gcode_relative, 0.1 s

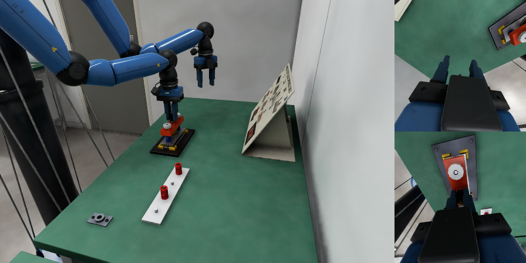R 390 178 117, 0 0 -100, 100 -8 0, 18. L 490 401 192, 0 0 -100, -78 -62 0, 50. Base. Camera 688 -674 512, -20 86 -46, 98 21 -3

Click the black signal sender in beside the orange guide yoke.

T1 G91 G1 X-0.1 Y-0.4 Z-2.6 A0.0 B0.0 C0.0 S0.0
